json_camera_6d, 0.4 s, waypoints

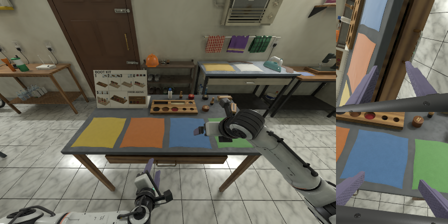R 201 100 537, 0 27 96, 100 0 0, 128. L -69 282 574, 5 -13 99, 45 89 10, 64. Base. Head 0 40. Camera 1379, 0 -77 -64
{"right": {"position": [0.201, 0.100, 0.537], "rotation": [0.001, -0.963, 0.268, 1.000, 0.002, 0.000], "gripper": 0.128}, "left": {"position": [-0.069, 0.282, 0.574], "rotation": [0.890, -0.444, -0.099, 0.453, 0.886, 0.096], "gripper": 0.064}, "base": [0.000, 0.000, 0.000], "head": [0.001, 0.699]}

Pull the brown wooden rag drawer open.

{"right": {"position": [0.201, 0.100, 0.537], "rotation": [0.001, -0.964, 0.268, 1.000, 0.002, 0.001], "gripper": 0.128}, "left": {"position": [-0.044, 0.319, 0.598], "rotation": [0.971, -0.171, -0.169, 0.199, 0.965, 0.170], "gripper": 0.052}, "base": [0.000, 0.000, 0.000], "head": [-0.001, 0.699]}
